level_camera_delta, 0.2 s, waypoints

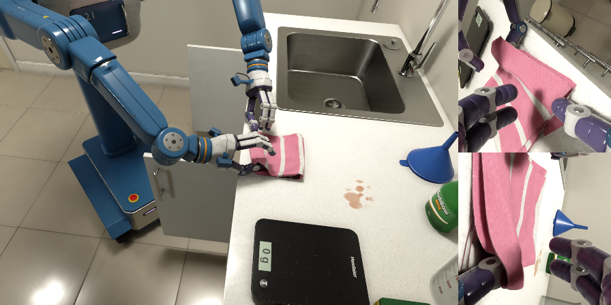R 109 569 489, 93 31 19, 28 -94 20, 29, tips 0 -25 146, 12 21 146, -12 21 146. L 105 577 606, 4 57 -82, -40 76 51, 31, tips 0 24 145, 12 -23 146, -12 -23 147. Camera 1526, 3 75 66, 100 -4 0

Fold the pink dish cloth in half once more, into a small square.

R492497497500500500498t500502500i500500501m500500500 L496497508500500500499t500500500i500500500m500500500
